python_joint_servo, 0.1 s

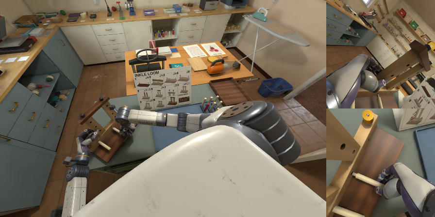R joints 28 14 -51 86 28 -84 125, 491 0 913, -4 67 -74, 26 -71 -65, 11, tips 15 34 124, 22 59 126, 4 61 125, -12 54 121, -28 56 109. L joints -1 16 -15 84 -50 18 151, 559 115 1001, 40 -91 -8, -92 -40 -1, 16, tips 15 -30 124, 19 -61 126, 4 -62 125, -12 -62 121, -27 -59 108. Torso joints 910. Base. Camera 104 -44 1610, 45 -34 -82, -61 -79 0
right.servo_j([0.483, 0.239, -0.896, 1.497, 0.497, -1.468, 2.176])
right.gripper.move(0.011)
right.move_thumb(0.015, 0.034, 0.124)
right.move_index(0.022, 0.059, 0.126)
right.move_middle(0.004, 0.061, 0.125)
right.move_ring(-0.012, 0.054, 0.121)
right.move_little(-0.028, 0.056, 0.109)
left.servo_j([-0.017, 0.284, -0.261, 1.458, -0.878, 0.321, 2.631])
left.gripper.move(0.016)
left.move_thumb(0.015, -0.030, 0.124)
left.move_index(0.019, -0.061, 0.126)
left.move_middle(0.004, -0.062, 0.125)
left.move_ring(-0.012, -0.062, 0.121)
left.move_little(-0.027, -0.059, 0.108)
torso.move(0.910)
base.move(0.000, 0.000, 0.000)

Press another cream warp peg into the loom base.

right.servo_j([0.493, 0.229, -0.895, 1.475, 0.500, -1.465, 2.169])
right.gripper.move(0.000)
right.move_thumb(0.018, 0.046, 0.120)
right.move_index(0.021, 0.049, 0.122)
right.move_middle(0.004, 0.057, 0.123)
right.move_little(-0.028, 0.057, 0.109)
left.servo_j([-0.015, 0.273, -0.255, 1.433, -0.877, 0.334, 2.621])
left.gripper.move(0.001)
left.move_thumb(0.010, -0.059, 0.112)
left.move_index(0.020, -0.040, 0.117)
left.move_middle(0.004, -0.055, 0.123)
left.move_ring(-0.012, -0.059, 0.120)
